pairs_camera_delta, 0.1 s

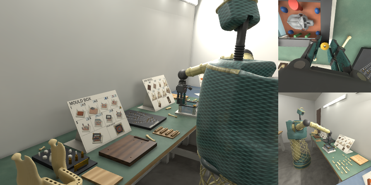R 352 79 2039, -4 97 22, -65 14 -75, 31. Base. Camera 1487, 4 -97 -22

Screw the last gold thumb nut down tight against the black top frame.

position x=+0 y=+0 z=+0 rotation rx=-0.1 ry=+0.5 rz=+0.1 grip=-31 | base forward=+0 left=+0 turn_left=+0.0
